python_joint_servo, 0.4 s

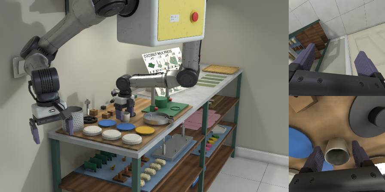R joints 8 19 -29 84 20 -82 24, 409 -213 41, 0 0 -100, 2 -100 0, 68. L joints 59 7 133 135 133 91 8, 56 447 228, -1 -9 -100, 30 95 -9, 94. Torso joints 630. Base. Camera -874 1055 668, 65 -71 -28, -74 -67 2
right.servo_j([0.137, 0.326, -0.505, 1.466, 0.355, -1.435, 0.424])
right.gripper.move(0.068)
left.servo_j([1.023, 0.129, 2.319, 2.350, 2.316, 1.582, 0.136])
left.gripper.move(0.094)
torso.move(0.630)
base.move(0.000, 0.000, 0.000)

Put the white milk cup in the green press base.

right.servo_j([0.136, 0.327, -0.505, 1.465, 0.355, -1.432, 0.423])
right.gripper.move(0.043)
